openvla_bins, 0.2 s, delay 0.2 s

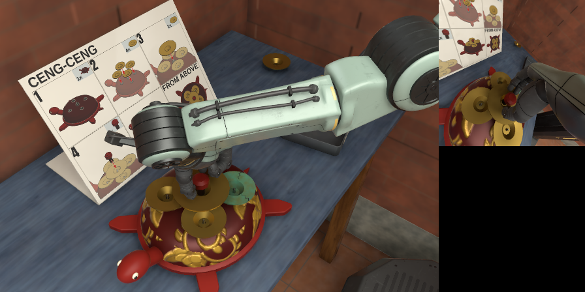R -37 63 799, 0 70 72, 45 -64 62, 46, tips 19 24 149, 31 89 150, 8 89 150, -14 48 80. Camera 741, 0 -70 -71

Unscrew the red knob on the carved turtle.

128 128 128 129 128 128 45 128 130 128 128 126 128 128 126 128 128 128 128
